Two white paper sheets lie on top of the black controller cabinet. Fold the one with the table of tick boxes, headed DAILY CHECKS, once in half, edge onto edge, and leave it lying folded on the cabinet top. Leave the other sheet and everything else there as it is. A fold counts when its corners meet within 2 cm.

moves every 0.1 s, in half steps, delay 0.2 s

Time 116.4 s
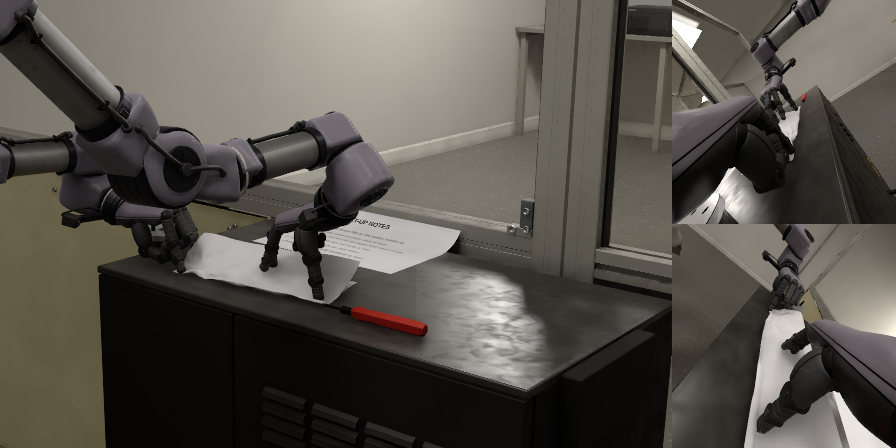C515 R484628650491598517434481573096t515488623i526602626m505606625r489540566l473538560e448570574 L439631673552582475427558536000t521456580i520454624m505457574r489460566l473462560e351579638

Li500499500
hold
R495508496498496496500 Li500500501
R491510495496490489500
R488512495496486486500 Li500499500
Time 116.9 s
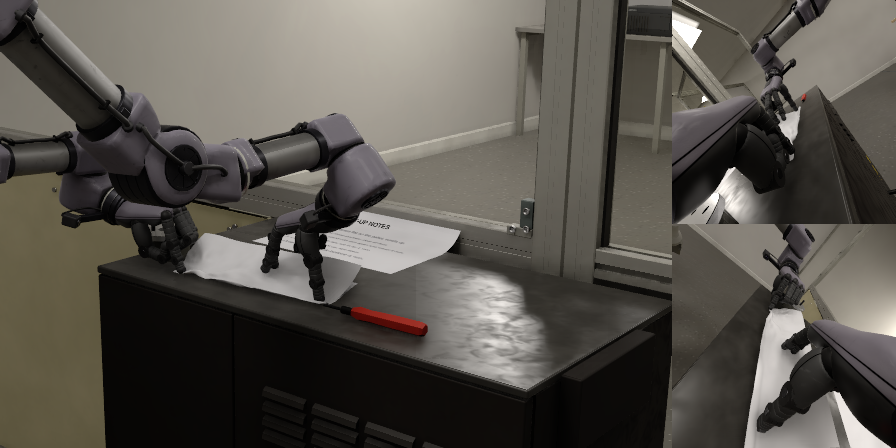C515 R485628650492598517434482573096t515489623i526602626m505606625r489540566l473538560e448571574 L439631673552582475427558536000t521456580i520454624m505457574r489460566l473462560e351579638

R490510494495484491500 Li500501500
R492508494495484496500 Li500501500
R494506492497482497500
R494506492498482499500 Li500502499
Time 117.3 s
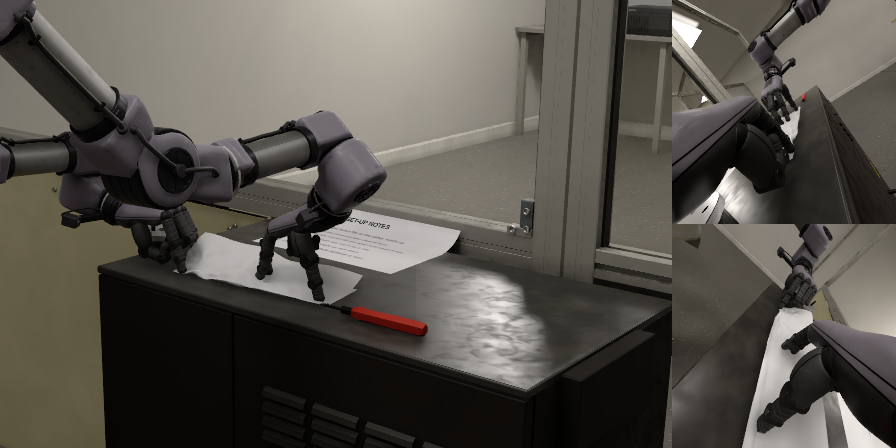C515 R483629649499599513426490566096t515488623i526602626m505606626r489540566l473538560e446570577 L439631673552582475427557536000t521456580i520452625m505457574r489460566l473462560e351579638

R492506491498484499500
R494506492498484499500
R494506492498484499500
R495508493497486497500 Li500504499
